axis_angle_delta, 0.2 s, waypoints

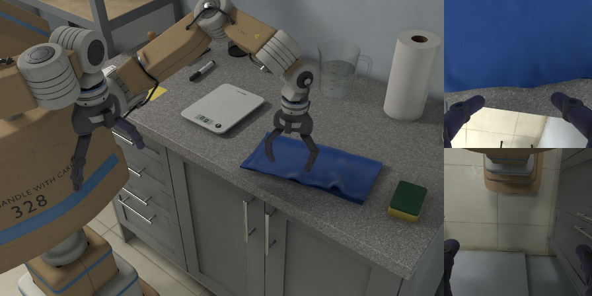R 279 53 1167, 0 0 -100, 0 100 0, 126, tips 0 -74 146, 0 74 147. L 424 442 972, 3 -11 -99, 97 23 1, 74, tips 0 45 146, 0 -45 147. Camera 885 -277 1726, -53 56 -64, 75 65 -6

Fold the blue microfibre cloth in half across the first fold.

right position: 0.0 0.1 0.0; rotation: -0.66 -0.72 -0.19 0.1
left position: -4.5 2.0 1.4; rotation: 0.96 0.29 0.00 6.0; gripper: 6.0; thumb: 0.0 -0.3 0.0; index: 0.0 1.2 0.0
